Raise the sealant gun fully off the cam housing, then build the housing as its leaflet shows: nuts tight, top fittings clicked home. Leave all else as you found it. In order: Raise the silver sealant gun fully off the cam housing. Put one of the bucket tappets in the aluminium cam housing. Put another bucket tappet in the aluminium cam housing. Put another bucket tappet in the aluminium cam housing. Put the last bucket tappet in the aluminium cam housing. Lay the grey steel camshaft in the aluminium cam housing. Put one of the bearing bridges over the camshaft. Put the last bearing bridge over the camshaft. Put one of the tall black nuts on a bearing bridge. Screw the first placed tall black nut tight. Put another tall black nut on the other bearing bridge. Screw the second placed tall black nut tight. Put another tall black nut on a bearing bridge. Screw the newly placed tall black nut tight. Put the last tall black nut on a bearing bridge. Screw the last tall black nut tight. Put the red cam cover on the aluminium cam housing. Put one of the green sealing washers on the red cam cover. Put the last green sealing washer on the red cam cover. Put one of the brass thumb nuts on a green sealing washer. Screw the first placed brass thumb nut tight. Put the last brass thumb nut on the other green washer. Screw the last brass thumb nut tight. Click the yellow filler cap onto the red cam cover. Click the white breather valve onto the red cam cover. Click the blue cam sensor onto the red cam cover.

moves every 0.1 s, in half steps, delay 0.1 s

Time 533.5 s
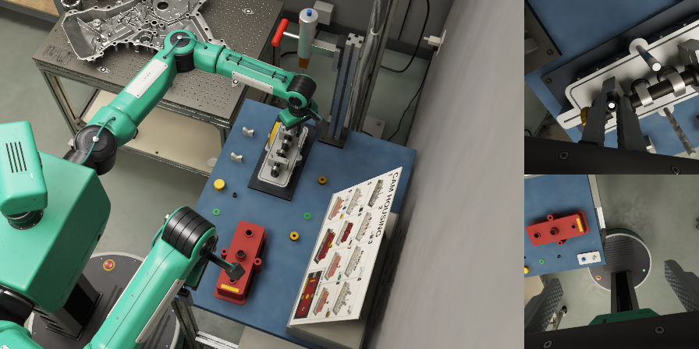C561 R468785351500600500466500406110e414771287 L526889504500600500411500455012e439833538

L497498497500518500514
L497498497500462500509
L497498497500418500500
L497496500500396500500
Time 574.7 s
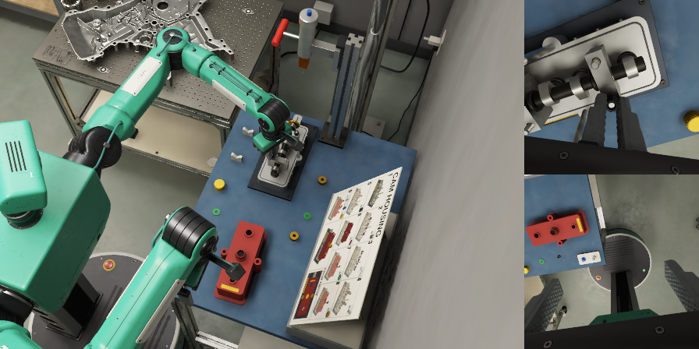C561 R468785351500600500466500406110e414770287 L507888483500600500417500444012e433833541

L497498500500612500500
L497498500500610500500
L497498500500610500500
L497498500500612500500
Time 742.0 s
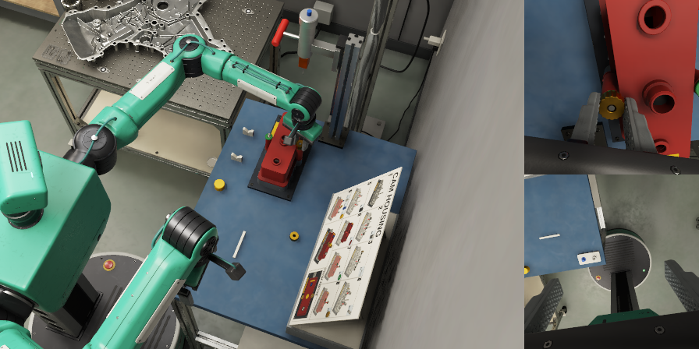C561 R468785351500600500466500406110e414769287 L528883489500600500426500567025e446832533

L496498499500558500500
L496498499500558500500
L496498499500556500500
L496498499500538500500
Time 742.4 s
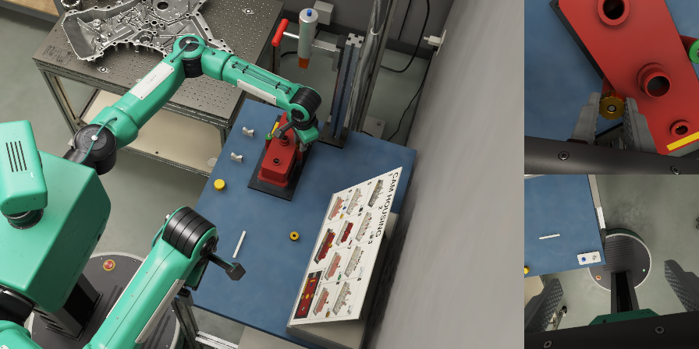C561 R468785351500600500466500406110e414769287 L528883489500600500457500591025e446833533

hold
hold
hold
L497498500500504500514
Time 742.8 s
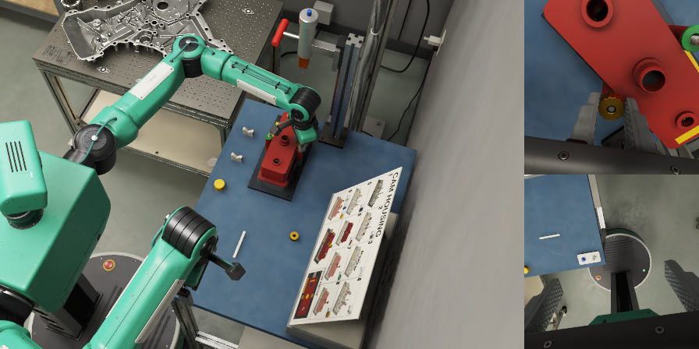C561 R468785351500600500466500406110e414769287 L528883489500600500467500594026e446833533

L497498500500504500510
hold
hold
L499482496500498500500
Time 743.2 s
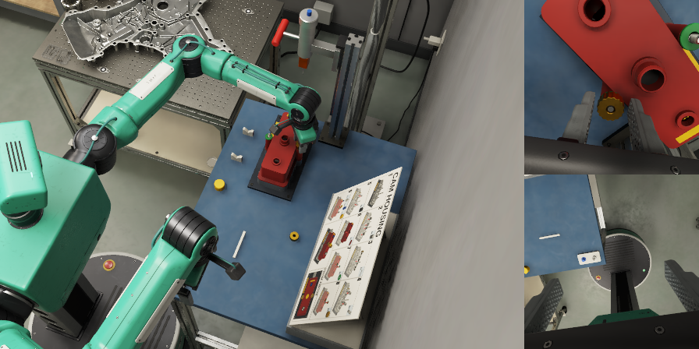C561 R468785351500600500466500406110e414769287 L528884489500600500469500595036e446833533

L499454490500492500500
L496442473500474500500e516490490
L494450449500448500500e527490481
L493472434501430501511e531498477
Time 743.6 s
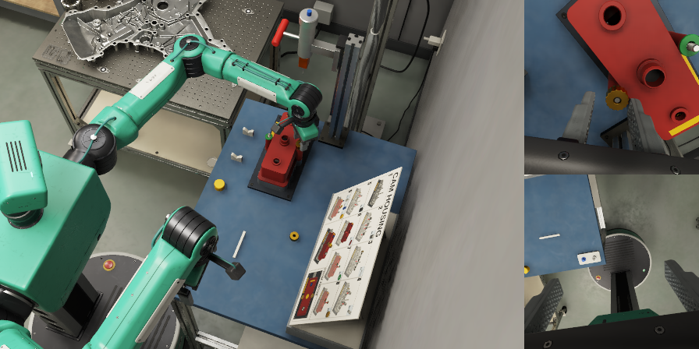C561 R468785351500600500466500406110e414769287 L528876486500600500457500590036e447832533

L493494428501422501500e535504473
L493510428500422500500e531508474
L494516426500420500500e534508472
L494518429500422500500
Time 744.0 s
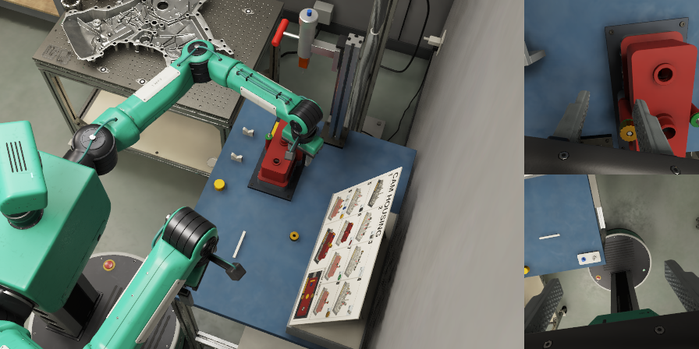C561 R468785351500600500466500406110e414769287 L527875471499600500415499553047e453832528

L494520429500422500500
L493520431500422500500
L493522428500420500500
L493520428499420499500
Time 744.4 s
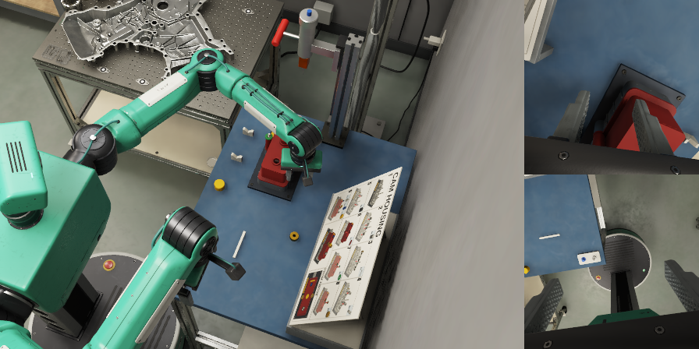C561 R468785351500600500466500406110e414769287 L526880456499600500400499499047e460834522

L491518427499420499500e532508464
L491518427500420500500
L495520425500420500500
L495526428500422500500
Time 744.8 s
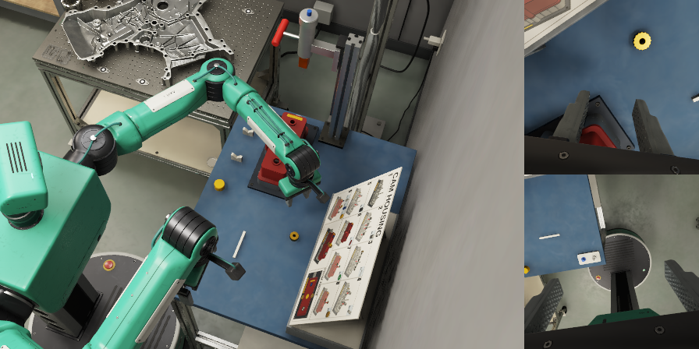C561 R468785351500600500466500406110e414770287 L525884441499600500417499445047e466836515

L494534432500426500500
L493540442500436500500
L494544455500448500500
L494544469499466499500
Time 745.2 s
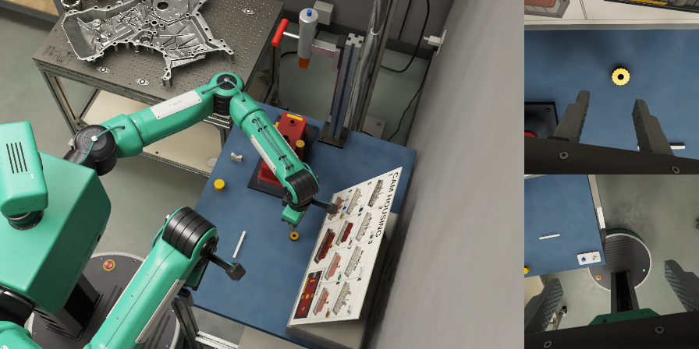C561 R468785351500600500466500406110e414770287 L525892428499600500454500411047e472841506

L494534486499484499500
L496520496
L497506500
hold
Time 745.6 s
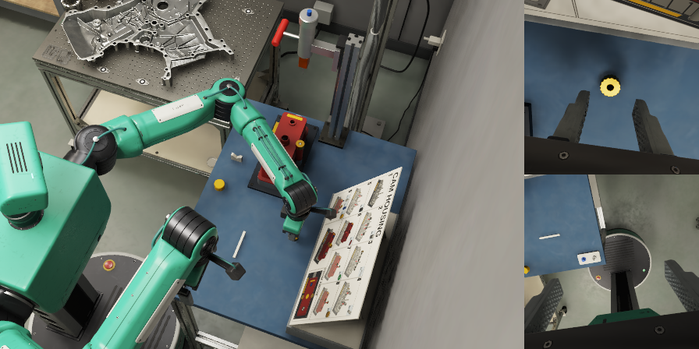C561 R468785351500600500466500406110e414770287 L524899425500600499464499407047e473844504

hold
L497498497
hold
L497502500
L497518500501498499500
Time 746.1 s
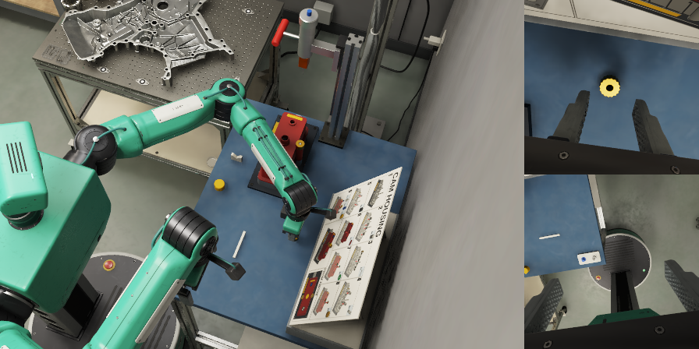C561 R468785351500600500466500406110e414770287 L524899425500600499464499407047e473845504

L499536501503496500500e503510491
L497548500e501512493
L499546499500498500500
L499536499
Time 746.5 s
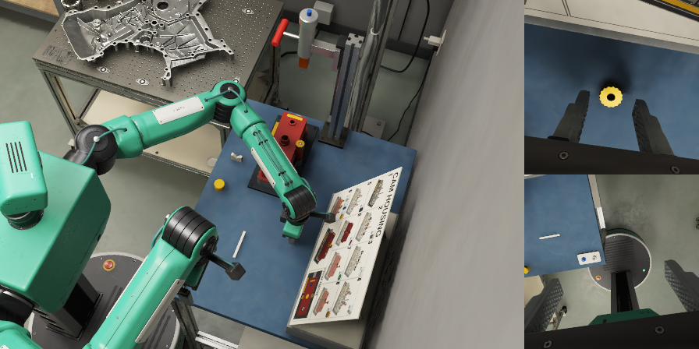C561 R468785351500600500466500406110e414769287 L524907425500600500465500406047e473846503

L497522500
L497508500
hold
L497498500
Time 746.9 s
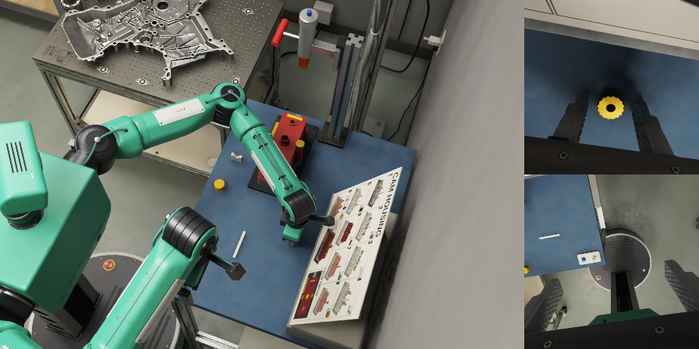C561 R468785351500600500466500406110e414769287 L524912425500600500466500406047e473848503

L497498500500500500460
L497498500500500500460
L499498499500500500464
hold
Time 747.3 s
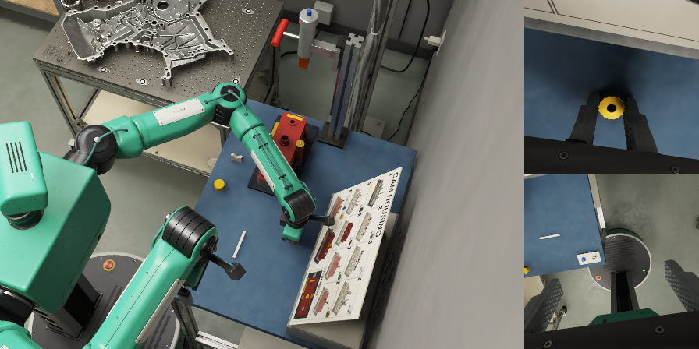C561 R468785351500600500466500406110e414769287 L524912425500600500466500406026e473848503

hold
hold
L496472501501498499500
L496446507501492499500
L493418521500476500500
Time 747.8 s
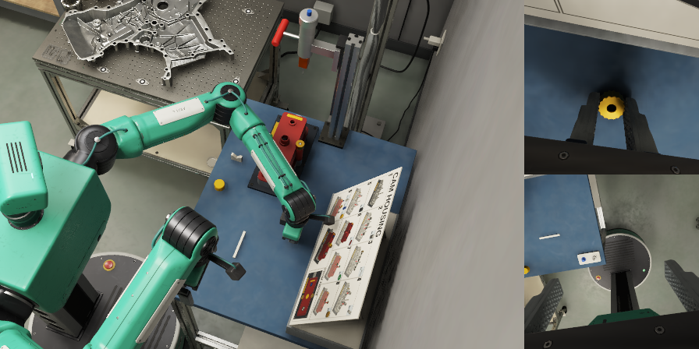C561 R468785351500600500466500406110e414769287 L524909426500600500467500406026e473848503

L487406538500458500500
L480410554500442500500e475462545
L478428565500430500500
L478444571500422500500
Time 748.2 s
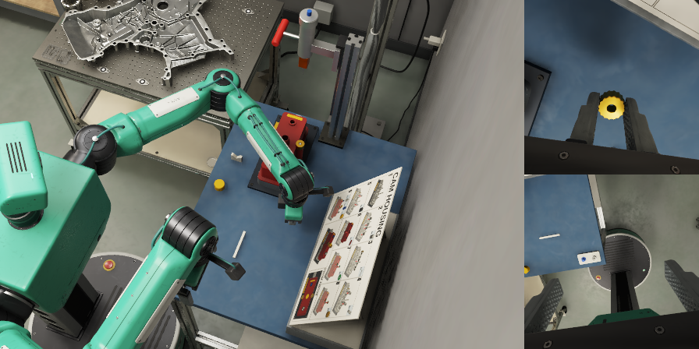C561 R468785351500600500466500406110e414769287 L522891435500600500500500400026e469841510

L478458571500422500500
L478468571500424500500
L476476572500424503500
L476478569500422500500
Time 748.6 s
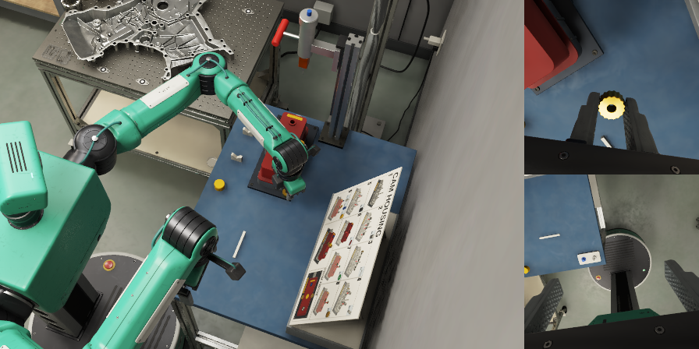C561 R468785351500600500466500406110e414769287 L517883450500600500554500416026e460837521

L476480567500422500500
L476480567500424500500
L479482569501424501500
L481482568501422501500
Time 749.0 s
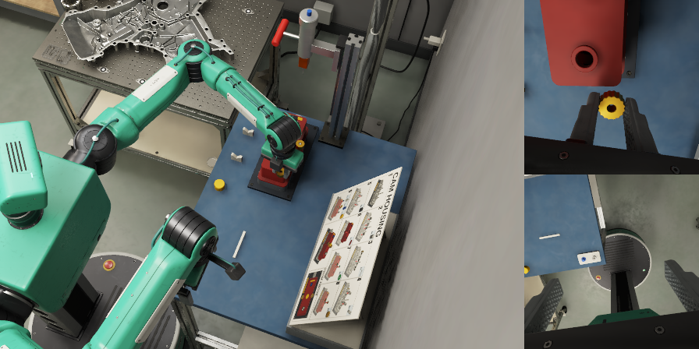C561 R468785351500600500466500406110e414770287 L513880465500600500590500457026e450835531

L481482568500422500500
L482482567500424500500
L482482567500428500500
L481486562500434500500
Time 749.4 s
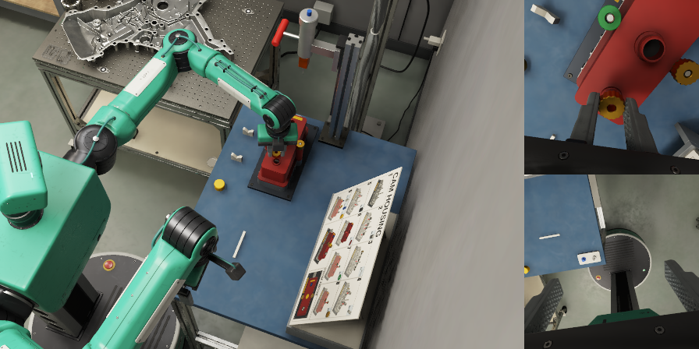C561 R468785351500600500466500406110e414770287 L510876479499600500599501512026e439832538

L479488558501438499500
L482490550503446500500
L485494544501452501500
L486498537500460500500
